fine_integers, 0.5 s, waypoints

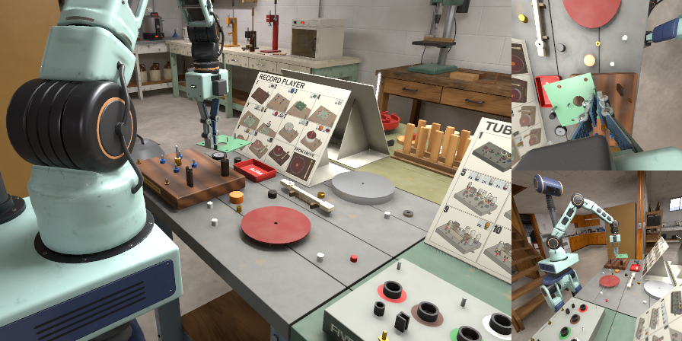R 420 351 156, 1 -1 -100, -97 -26 -1, 3. Base. Camera -65 -474 487, 56 73 -40, 79 -61 0
42033,35122,15644,-24916,19063,-225,334,0,0,0

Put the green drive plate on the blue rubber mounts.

35591,50363,13872,-22440,21734,-195,0,-5,22,0
